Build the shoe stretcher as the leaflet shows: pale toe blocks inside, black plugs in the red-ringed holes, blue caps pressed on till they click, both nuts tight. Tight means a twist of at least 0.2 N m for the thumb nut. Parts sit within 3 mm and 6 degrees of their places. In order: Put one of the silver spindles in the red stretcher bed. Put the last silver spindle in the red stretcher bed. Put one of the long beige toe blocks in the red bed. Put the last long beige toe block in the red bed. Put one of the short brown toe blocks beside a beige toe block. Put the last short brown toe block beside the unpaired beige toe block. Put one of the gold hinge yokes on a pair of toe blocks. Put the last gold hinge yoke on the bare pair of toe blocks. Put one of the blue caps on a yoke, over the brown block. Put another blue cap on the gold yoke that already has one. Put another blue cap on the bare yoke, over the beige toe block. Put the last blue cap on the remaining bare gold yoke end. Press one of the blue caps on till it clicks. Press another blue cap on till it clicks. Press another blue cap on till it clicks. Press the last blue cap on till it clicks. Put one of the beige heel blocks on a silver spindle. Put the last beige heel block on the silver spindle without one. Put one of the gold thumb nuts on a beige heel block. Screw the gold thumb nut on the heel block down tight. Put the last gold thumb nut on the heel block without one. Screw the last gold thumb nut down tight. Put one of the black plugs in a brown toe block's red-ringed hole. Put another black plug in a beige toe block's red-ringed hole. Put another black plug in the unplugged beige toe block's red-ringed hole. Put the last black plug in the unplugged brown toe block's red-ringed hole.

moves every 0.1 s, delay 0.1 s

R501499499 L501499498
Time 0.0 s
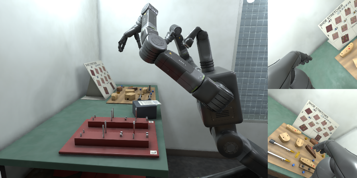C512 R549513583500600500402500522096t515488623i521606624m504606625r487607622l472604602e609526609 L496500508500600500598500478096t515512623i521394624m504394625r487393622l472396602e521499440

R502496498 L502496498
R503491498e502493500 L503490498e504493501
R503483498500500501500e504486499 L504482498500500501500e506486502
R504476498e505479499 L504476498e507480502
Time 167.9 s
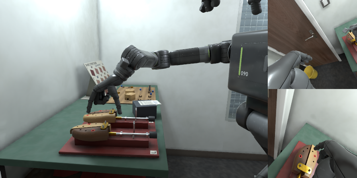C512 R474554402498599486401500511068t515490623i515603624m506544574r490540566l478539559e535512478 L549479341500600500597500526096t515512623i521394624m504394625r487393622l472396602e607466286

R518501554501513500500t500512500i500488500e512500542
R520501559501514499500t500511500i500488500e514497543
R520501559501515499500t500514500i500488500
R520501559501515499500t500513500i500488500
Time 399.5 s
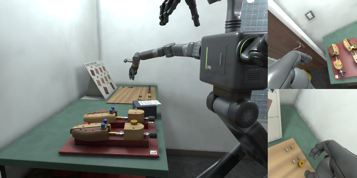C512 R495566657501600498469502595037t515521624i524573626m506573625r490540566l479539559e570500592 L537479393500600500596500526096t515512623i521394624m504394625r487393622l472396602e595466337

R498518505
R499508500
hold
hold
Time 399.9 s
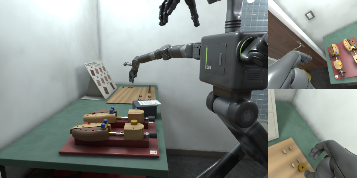C512 R495573660500600499470500595037t515521624i524573626m506573625r490540566l479539559e562504589 L537479393500600500597500526096t515512623i521394624m504394625r487393622l472396602e595466337

hold
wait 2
R500499497
R500498496
hold
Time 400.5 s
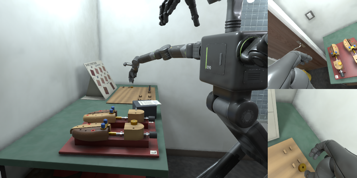C512 R494573660500600500470500595037t515521624i524573626m506573625r490540566l479539559e562504589 L537479393500600500596500526096t515512623i521394624m504394625r487393622l472396602e595466337

hold
hold
R501507499
R502516499
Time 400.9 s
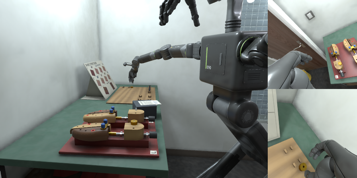C512 R494573659500600500470500595037t515521624i524573626m506573625r490540566l479539559e563504589 L537479393500600500597500526096t515512623i521394624m504394625r487393622l472396602e595466337

R501522499
R500522499501500500500
R500518499
R501513498
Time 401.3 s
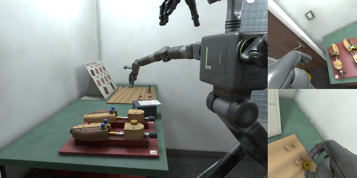C512 R495580659500600500470500595037t515521624i524573626m506573625r490540566l479539559e560508587 L537479393500600500596500526096t515512623i521394624m504394625r487393622l472396602e595466337

R501506499
hold
R500499499
hold
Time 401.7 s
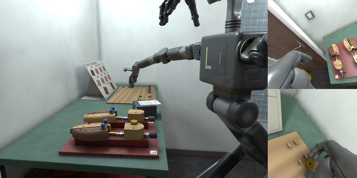C512 R495584659500600500470500595037t515521624i524573626m506573625r490540566l479539559e559510586 L537479393500600500597500526096t515512623i521394624m504394625r487393622l472396602e595466337

hold
Rt500505500i500494500m500496500
hold
R500490499i500494500m500495500
R500475499t500504500i500494500m500495500
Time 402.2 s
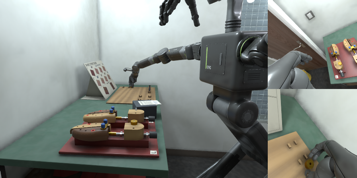C512 R495584659500600500470500595031t515524624i524569626m506570625r490540566l479539559e559510586 L537479393500600500596500526096t515512623i521394624m504394625r487393622l472396602e595466337

R501457498t500504500i500494500
R501445496500499500500t500504500i500494500m500495500
R501444486499495500500t500504500i500494500m500495500
R501450471499489500500t500504500i500494500m500495500
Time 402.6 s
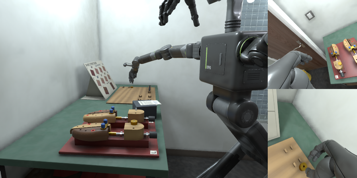C512 R494571659500600501470500595020t515529624i524562626m506565625r490540566l479539559e565503590 L537479393500600500597500526096t515512623i521394624m504394625r487393622l472396602e595466337

R502464457500484500500t500504500i500493499m500495500
R503479448500481500500t500504500i500493499m500495500
R503491443500480500500t500504500i500494500m500495500
R502497442499479499500t500505500m500495500
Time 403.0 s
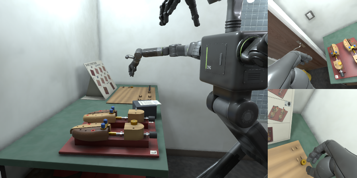C512 R495555644500600501453499588008t515533624i524554625m506559625r490540566l479539559e582501597 L537479393500600500597500526096t515512623i521394624m504394625r487393622l472396602e595466337

R501499441499478499500t500505500m500495500e525510502
R501500442499478499500t500505500m500495500e521511501
R502501441499478500500t500505500
R502501441499478500500t500501500i500499500m500499500
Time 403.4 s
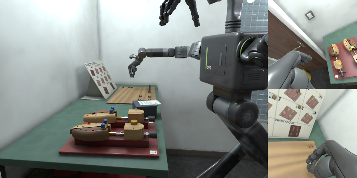C512 R496555622500600501430499571000t515539624i524551626m506553625r490540566l479539559e593505598 L537479393500600500597500526096t515512623i521394624m504394625r487393622l472396602e594466337

R502501441499479499500t500506498i499497499m500497499r500500499l500500499
R502500441499479499500t501510497i498495498m500495498r500500497l501500497
R502500441499478499500t501510497i498495498
R502500441499478500500t501509497m499496498r500500497l501501497
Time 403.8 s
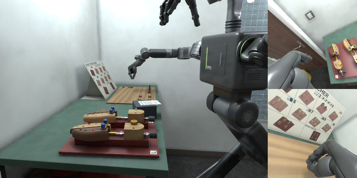C512 R497555600500600501413500548000t515542624i524550625m506550625r490540565l479539558e597506599 L537479393500600500596500526096t515512623i521394624m504394625r487393622l472396602e594466337

R501500442499479500500t501508497i499496498r500500497l501501497e497501499
R501500442499479500500r500500497e495501500
R501499442499479500500t501509497i499495498m500496498r500500497l500500498
R502500443499479499500r500501497l500500498
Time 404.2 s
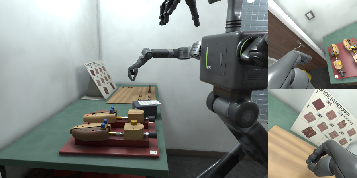C512 R498555577499600500402499521000t515543624i523550625m506550625r490540561l479540555e596506599 L537478393500600500597500526096t515512623i521394624m504394625r487393622l472396602e594466337

R502500443499479499500t501508497l500500498
R502500442500479500500r500501498l500501498
R502499442500479500500
R502499442499479500500r499501498l500501499
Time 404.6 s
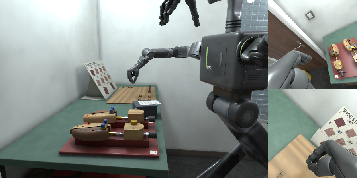C512 R499555555500600500400500492000t515543624i524550625m506550625r490541558l479540552e590503598 L537479393500600500596500526096t515512623i521394624m504394625r487393622l472396602e594466337

R501499443499479500500l500501499
R501500444499479500500r500501499
R502500443500479500500r500502499e464487490
R502500442500479500500e461485486 Le501498500
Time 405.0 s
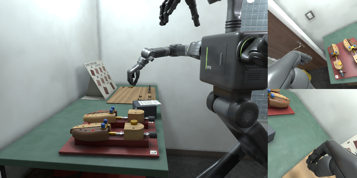C512 R500555532500600500407500464000t515543624i524550625m506550625r490542556l478541551e579500596 L537479393500600500596500526096t515512623i521394624m504394625r487393622l472396602e594466337

R502499442500479500500e460484482
R502500443499479500500e459486479
R502499444499479500500
R502499443499479500500
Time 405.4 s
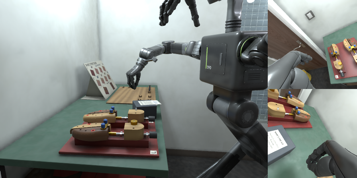C512 R501555510500600500421500439000t515543624i524550625m506550625r490543556l478542551e563494589 L537479393500600500596500526096t515512623i521394624m504394625r487393622l472396602e595466337

R502499443500479500500
R502499443500479500500
R502499443499479500500e461493462
R502499443499479500500e464494461
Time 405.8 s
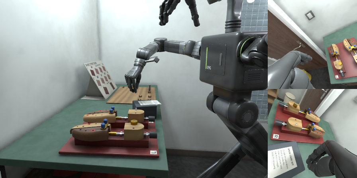C512 R502555487500600501442501419000t515543624i524550625m506550625r490543556l478542551e546490577 L537479393500600500597500526096t515512623i521394624m504394625r487393622l472396602e595466337

R502499444499480500500e466496457
R503500444499480500500e469501456
R503500444499479500500e471506454
R503501445499479500500e474508452
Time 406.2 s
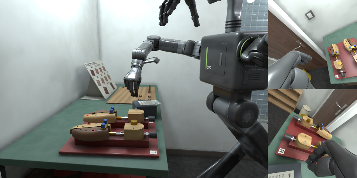C512 R503556464501600500467500406000t515543624i524550625m506550625r490543556l478542551e532488559 L537479393500600500596500526096t515512623i521394624m504394625r487393622l472396602e595466337

R502505452500482500500
R502508463499487501500
R502510478499492501500
hold
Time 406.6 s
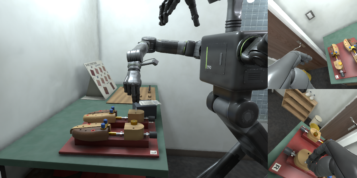C512 R504558445501600500491501400000t515543624i524550625m506550625r490543556l478542551e524492542 L537479392500600500596500526096t515512623i521394624m504394625r487393622l472396602e595465337

hold
R501499502500500500500
R501499501
hold
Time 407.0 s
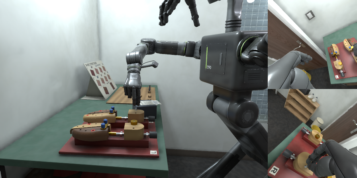C512 R504559443500600500494500400000t515543624i524550625m506550625r490543556l478542551e523494540 L537479393500600500596500526096t515512623i521394624m504394625r487393622l472396602e595465337

hold
hold
R501499502
R501499503
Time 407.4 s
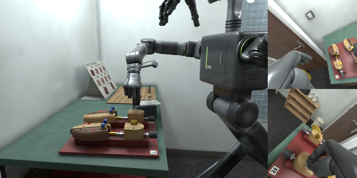C512 R504559442501600500494500400000t515543624i524550625m506550625r490543556l478542551e523494540 L537479392500600500597500526096t515512623i521394624m504394625r487393622l472396602e595465337

R501499503
hold
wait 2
Rt501504499i500502501m500495496
Rt500488503i502517504m499489486r500500501
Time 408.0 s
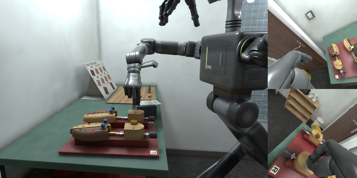C512 R504559443501600500494500400000t515543624i524550625m506550625r490543556l478542551e523494540 L537479392500600500596500526096t515512623i521394624m504394625r487393622l472396602e595465337

Rt499466504i497539503m498487470r500500503l500499501
Rt498456501i494547499m500493458r500496505l501499503
Rt500465498i491536495m501502467r500497508l501497506
Rt501474495i494521495r500499505l500499505
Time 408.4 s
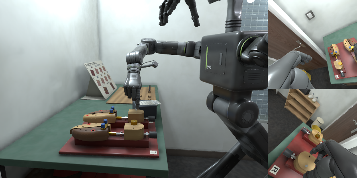C512 R504559443501600500494500400043t514507627i521592628m505538587r490541560l479540553e523494540 L537479392500600500596500526096t515512623i521394624m504394625r487393622l472396602e595465337

Ri496509497r500500504
Rm500502497r500500502l500500502
Rm500502497r500500502l501499502
R501498502t500505501i500498501l501500503
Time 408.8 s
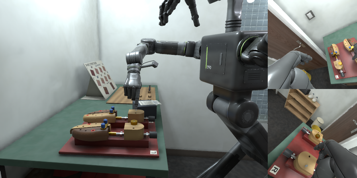C512 R504559443501600500494500400071t515489623i515606624m506542576r490540565l478539557e523494540 L537479392500600500597500526096t515512623i521394624m504394625r487393622l472396602e595465337

R501492510500503500500t500512501i500493502r500500501
R500484522500508500500t500516501i500489502
R499484538500513500500t500513500i500488501
R499491550500518500500t500512500i500488500e521485544
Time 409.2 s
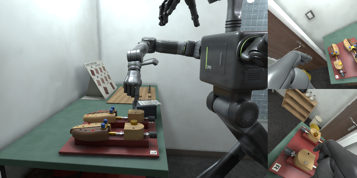C512 R503556448501600500487500401053t516502624i515597626m506543574r490540566l479539560e524492544 L536479392500600501597500526096t515512623i521394624m504394625r487393622l472396602e595465337

R499498556500520500500t499514500i499490500e526490547
R499500557500521500500t499514500i499489500e530493548
R499501556500520500500t500506500i500489500e532498545
R499501556500520500500t500502500i500490500
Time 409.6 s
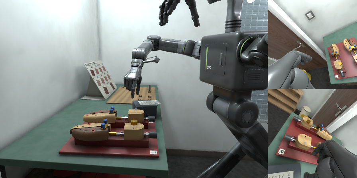C512 R503555470500600499461500408030t515518624i514583626m506543574r490540566l479539560e534488562 L537479393500600500597500526096t515512623i521394624m504394625r487393622l472396602e595466337

R499501556500521500500t500501500i500495500
R499501556501521500500i500495500
R498501556501520500500t500499500i500498500
R498502556501520500500t501503500i501493499m500500499r500500499l500500499e539509529
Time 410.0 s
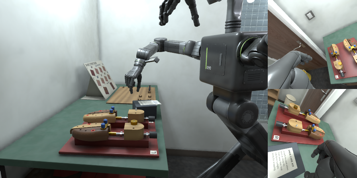C512 R502556492500600499437499422025t515519624i515575626m506543574r490540566l479539560e548490579 L537479393500600500597500526096t515512623i521394624m504394625r487393622l472396602e594466337

R498501555500520500500t500501500i500498500m500501500r499500500e541510527
R498501555500521499500t500502500i500497500r499500500e541511524
R498502556500521499500i500501500m500500501r500500501e541513521
R498502555501520500500i500501500
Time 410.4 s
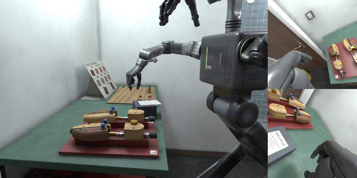C512 R501556514501600498418499443023t515520624i515572626m506544574r489540566l479539559e565495590 L537479393500600500597500526096t515512623i521394624m504394625r487393622l472396602e595466337

R498502555501520500500
R498501555501521500500
R498501556501521500500
R498501555501520500500
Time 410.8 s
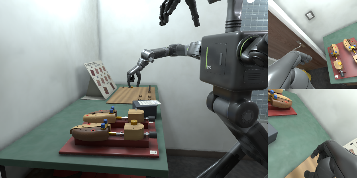C512 R500557536500600499405500469023t515520624i515573626m506543575r490540566l479539559e580500596 L537479393500600500597500526096t515512623i521394624m504394625r487393622l472396602e595466337

R498501555501520500500l500500501
R498501555500521500500
R498502555500521499500e521510501
R497502555501521499500
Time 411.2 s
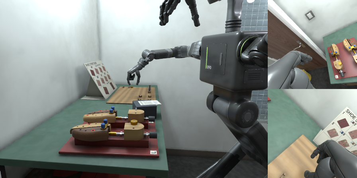C512 R499558558500600498400500496023t515520624i515573626m506543575r490540567l478539560e591503598 L537479393500600500597500526096t515512623i521394624m504394625r487393622l472396602e595466337

R497501555501521500500
R498501554501520500500
R498501555501520500500
R498501554501520500500
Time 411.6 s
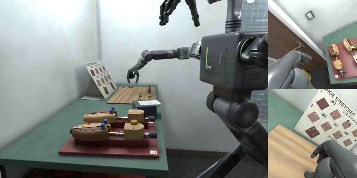C512 R498559581500600499403500524023t515520624i515573626m506543575r490540567l478539560e597506599 L537479393500600500597500526096t515512623i521394624m504394625r487393622l472396602e595466337

R497501555500521500500e500504499
R497501554500521500500
R497501555501521500500r500500499
R498501555501521500500
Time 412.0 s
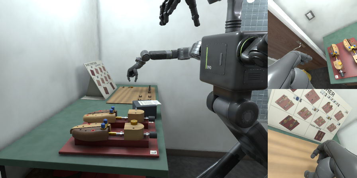C512 R497560603500600498414501551023t515520624i515573626m506543575r490540567l478539560e597507599 L537479393500600500597500526096t515512623i521394624m504394625r487393622l472396602e595466337

R498501554501520500500
R497500554501520500500
R497501555501521500500
R497501555501521500500
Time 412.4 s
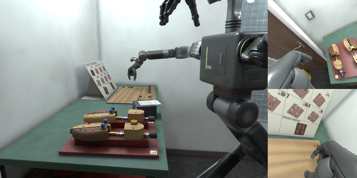C512 R496561625500600499431501572023t515520624i515573626m506543575r490540566l478539560e592504598 L537479393500600500596500526096t515512623i521394624m504394625r487393622l472396602e595466337

R498502554501521500500
R497504554501521499500
R498510550501519499500
R497516544501517500500
